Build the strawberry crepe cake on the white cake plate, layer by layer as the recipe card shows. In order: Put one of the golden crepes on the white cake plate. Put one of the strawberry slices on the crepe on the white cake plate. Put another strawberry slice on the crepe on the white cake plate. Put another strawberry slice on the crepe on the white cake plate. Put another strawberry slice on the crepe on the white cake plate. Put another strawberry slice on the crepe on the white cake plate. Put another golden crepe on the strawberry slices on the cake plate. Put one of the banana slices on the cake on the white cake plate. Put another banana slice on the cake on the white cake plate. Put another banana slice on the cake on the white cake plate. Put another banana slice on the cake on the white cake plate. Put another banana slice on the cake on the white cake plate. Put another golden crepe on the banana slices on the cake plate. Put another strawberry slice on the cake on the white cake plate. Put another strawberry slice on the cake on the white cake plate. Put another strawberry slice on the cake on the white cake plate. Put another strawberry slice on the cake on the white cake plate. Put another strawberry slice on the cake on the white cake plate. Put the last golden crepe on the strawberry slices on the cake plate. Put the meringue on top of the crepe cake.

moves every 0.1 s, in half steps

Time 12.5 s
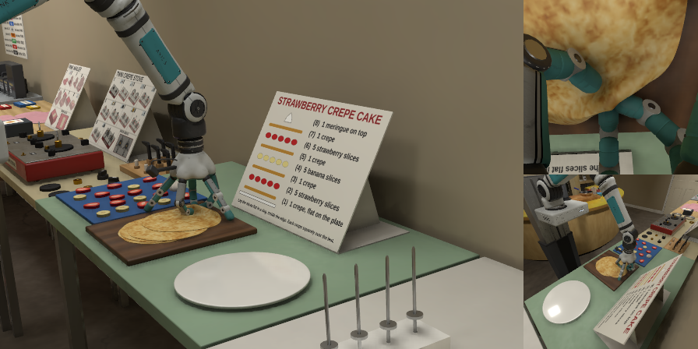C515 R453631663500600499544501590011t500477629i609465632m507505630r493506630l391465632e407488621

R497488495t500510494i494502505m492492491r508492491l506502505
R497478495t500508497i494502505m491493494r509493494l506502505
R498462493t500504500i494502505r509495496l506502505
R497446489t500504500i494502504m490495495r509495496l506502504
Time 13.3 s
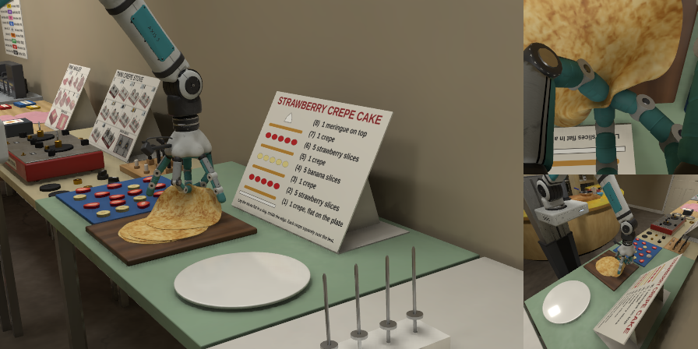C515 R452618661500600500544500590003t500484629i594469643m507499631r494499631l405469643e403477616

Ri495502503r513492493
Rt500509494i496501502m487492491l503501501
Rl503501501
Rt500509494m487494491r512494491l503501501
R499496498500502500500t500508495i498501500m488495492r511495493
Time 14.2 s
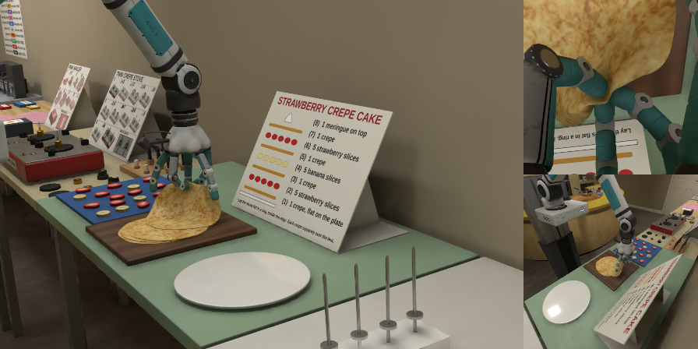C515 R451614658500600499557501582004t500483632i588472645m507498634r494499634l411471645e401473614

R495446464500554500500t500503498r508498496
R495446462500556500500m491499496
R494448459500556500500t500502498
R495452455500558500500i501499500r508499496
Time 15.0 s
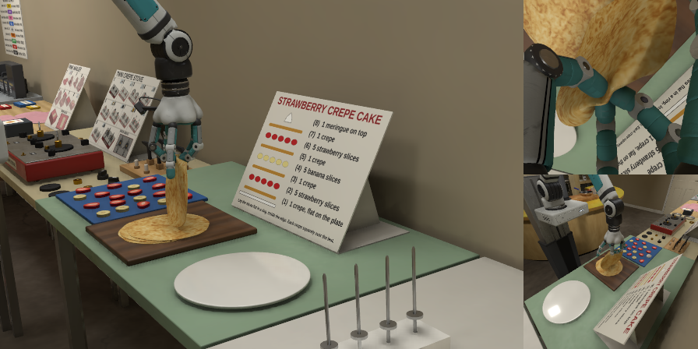C515 R450595642500600500599500516004t500482632i590470645m507498635r494499635l410471645e394457599

R513486433500556500500
R516494430500558500500
R516498428500558500500i501499499r507498496l499500499
R517498426498556500500
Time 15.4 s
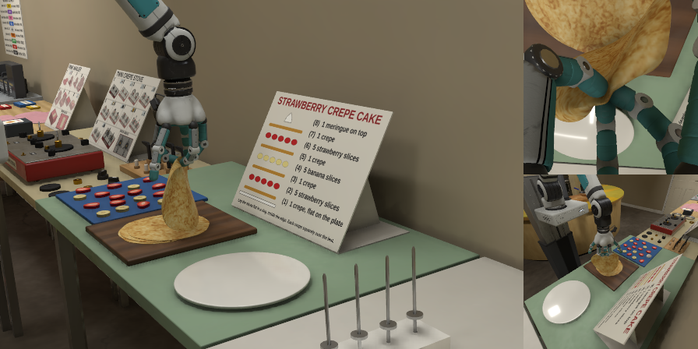C515 R453593625500600500595501468004t500482632i592470644m507498635r494500635l408470644e394454592

R519498426498556500500i501499500l499500500
R519498424500556500500i501500500
R524500422500556500500m492500496
R529504419500552500500
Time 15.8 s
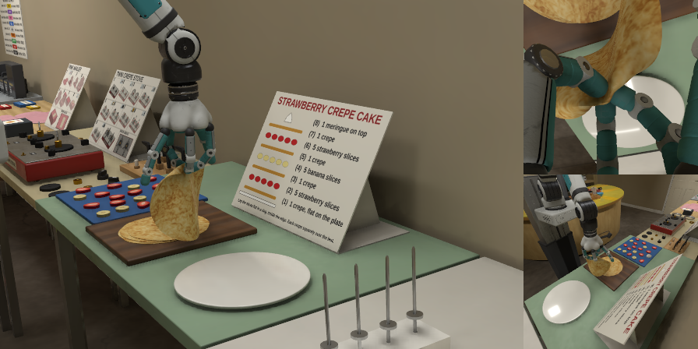C515 R458593609500600500573501431004t500482632i593470643m507498635r494500635l407470643e396453585

R533508418498544500500
R539510419498536500500
R543512422500524500500
R542514424500512500500l499500499
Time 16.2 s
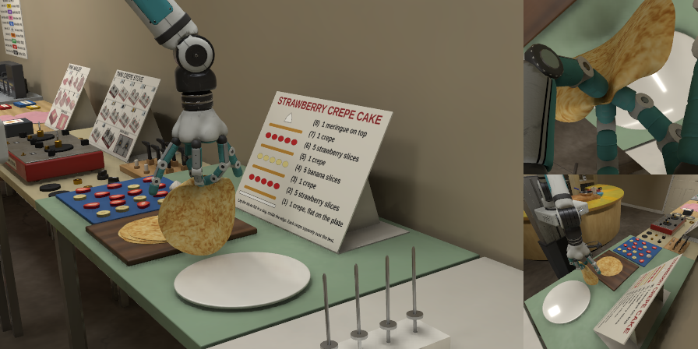C515 R467595592499600501551501414004t500483632i593470643m507499635r495500635l407470644e401456578

R542520424
R542526426
R539536429
R536542433
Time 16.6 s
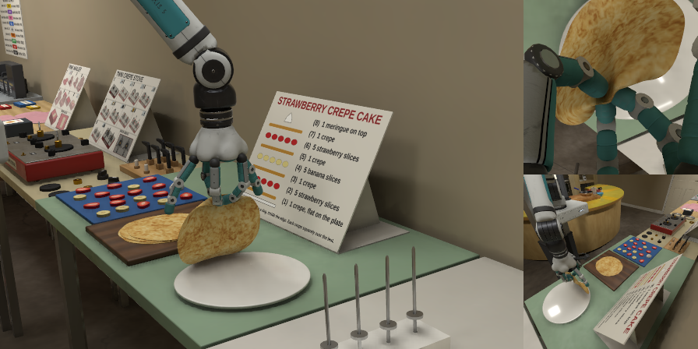C515 R476602576499600501550501413004t500483632i593470643m507499635r495500635l407470643e410462571

R535544437
R534544439
R529546443
R525546449
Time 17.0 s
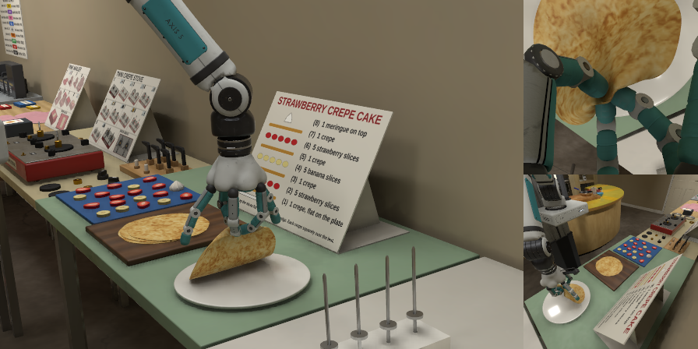C515 R484612563499600500550501413004t500483632i593470643m507499635r495500635l406470643e418471564

R522546454
R521546460
R517546467
R511542474
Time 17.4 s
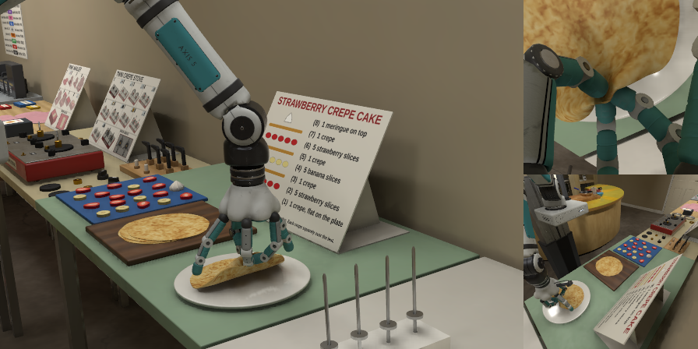C515 R489622554499600500550501413004t500483632i593470643m507499635r495500635l406470643e424481559

R506536483
R502528490
R499514498
hold
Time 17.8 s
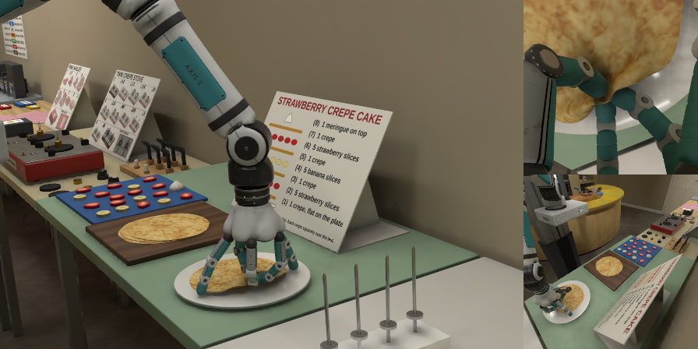C515 R490629551499600500550501413004t500483632i593470643m507499635r495500635l406470643e427487558

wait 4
R498498501
hold
hold
hold
Rt500499500i503499498m494502498r504501498l498499499
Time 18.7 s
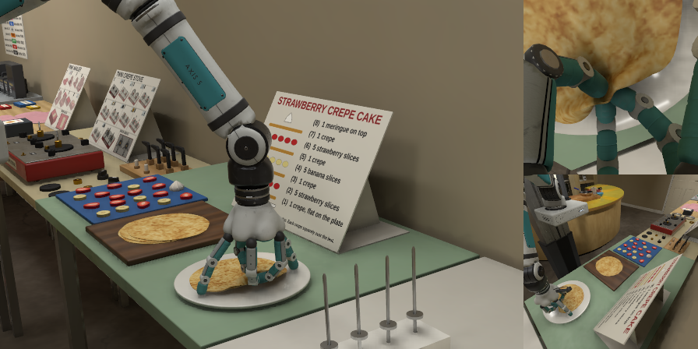C515 R490629551499600500550500413004t500483632i593470643m507499635r495500635l406470643e427486558

R499496496t500493501i510497493m502514500r496513500l491497495
R503492488t500486503i515495490m510524501r489523501l485495490
R509486482t500485503i513496491m513524502r487523502
R513484474t500490502i509497493m510515500r490515500l489496491
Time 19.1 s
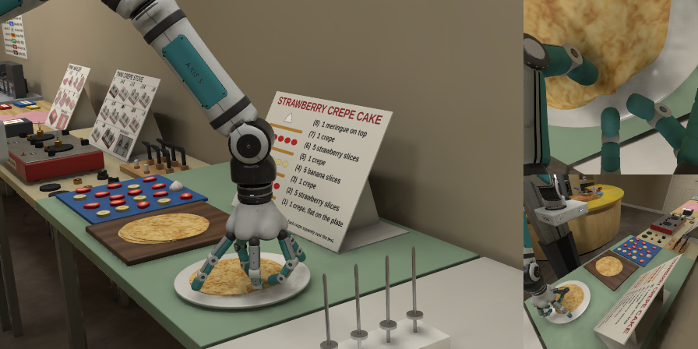C515 R492627549499600500550500413040t500468635i607465634m516521636r484521636l393465634e427486557

R514484469i507498494m507510499r494509499
R514488470t500499500m503505499r497505499
R510496476
R508514484
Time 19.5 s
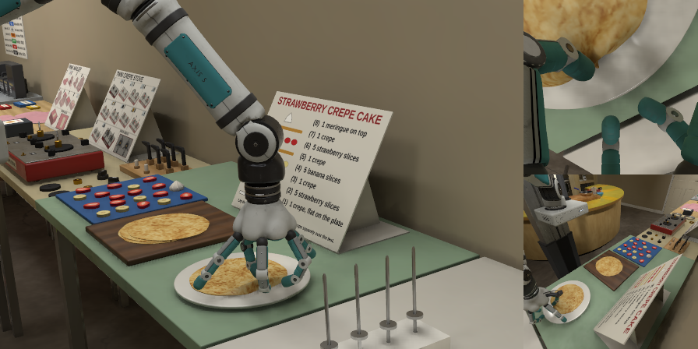C515 R495626543499600500550501413052t500466635i613464629m520527635r480527635l388463630e427488554

R505528489
R501524494
hold
R498486500
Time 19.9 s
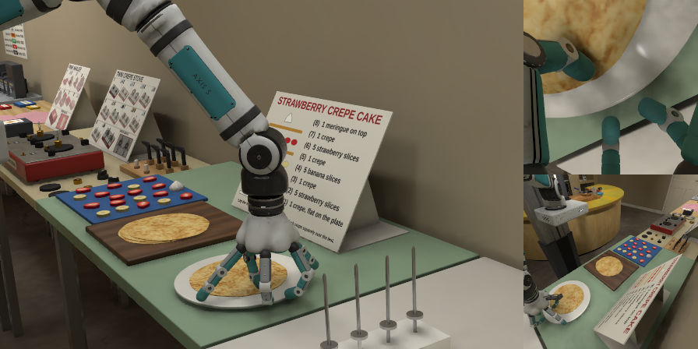C515 R495630541499600500550501413052t500466635i613464629m520528635r480528635l388463630e429492553

R498470500
R497464505
R492468516500496500500
R479474548500492500500
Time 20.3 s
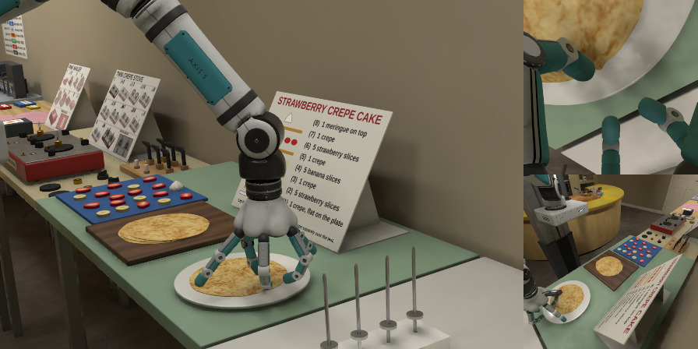C515 R495624544500600500552500414052t500466635i613464629m520528635r480528635l388463630e426487554

R468482578500488500500
R465488596500488500500
R464492602500488500500
R464496602500488500500
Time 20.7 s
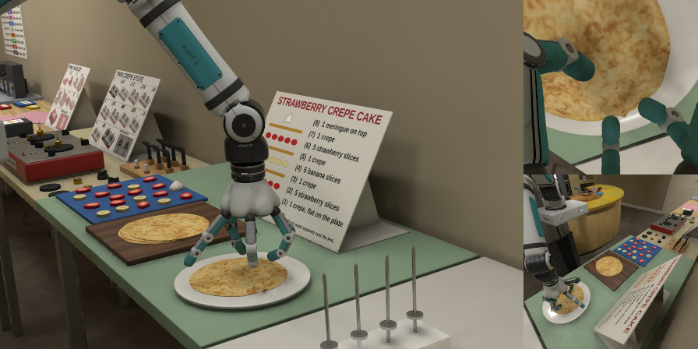C515 R488622562500600500558500419052t500466635i613464629m520528635r480528635l388463630e424480564

R464498602500488500500
R466498601502488500500
R464496600502488500500
R462496602502486500500
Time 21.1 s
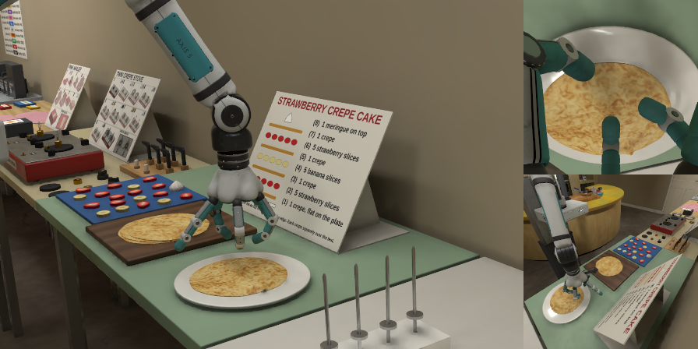C515 R480622587500600500566500425052t500466635i613464629m520528635r480528635l388463630e421477576

R464496602500488500500
R464498602500488500500
R466498603502488500500
R466498603502488500500
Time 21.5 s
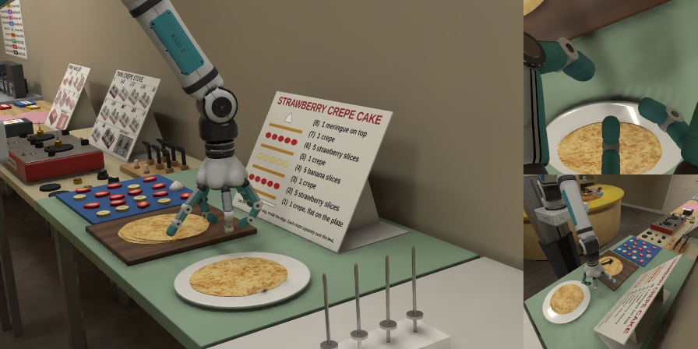C515 R473621610500600500573500432052t500466635i613464629m520528635r480528635l388463630e417476589

R466498603502488500500
R464500600502486500500
R464500600500488500500
R464498600500488500500
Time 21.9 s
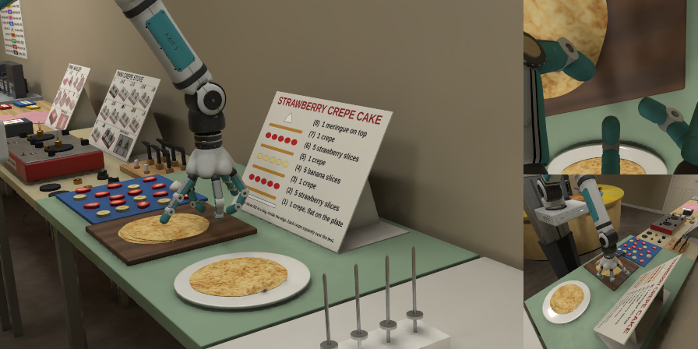C515 R465622633500600499579500439052t500466635i613464629m520528635r480528635l388463630e413477601

R464498602502488500500
R464500600502488500500
R464500600502488500500
R464498600502486500500
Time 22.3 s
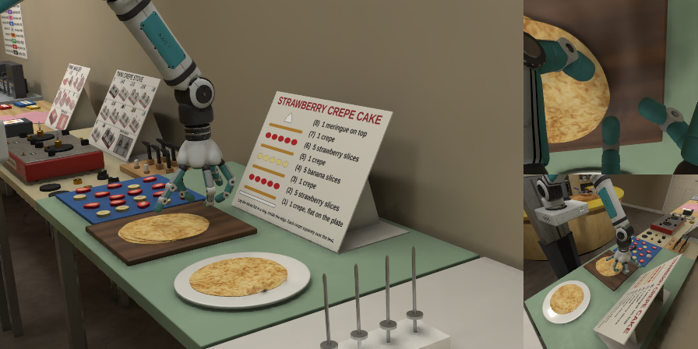C515 R458622655500600500585500447052t500466635i613464629m520528635r480528635l388463630e408480613

R465498598502486500500
R465498598502488499500
R467498599500488500500
R467500599500488500500
